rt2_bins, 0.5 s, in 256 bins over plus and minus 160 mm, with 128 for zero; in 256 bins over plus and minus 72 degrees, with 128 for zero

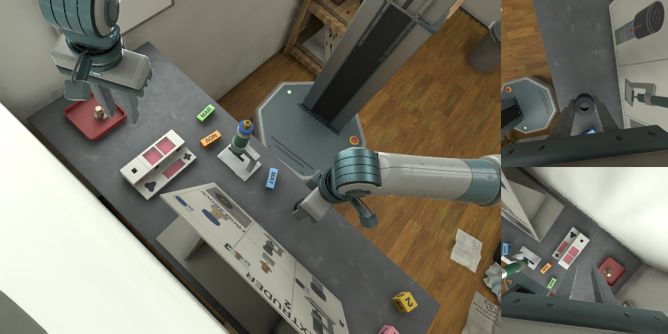R 755 -300 978, 0 0 -100, 41 -91 0, 34. L 611 112 825, 0 0 -100, 99 -12 0, 42. Camera 919 11 1543, -39 -8 -92, -59 78 18

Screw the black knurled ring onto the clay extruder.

0 128 128 128 128 128 128 188 128 111 183 128 127 131 191
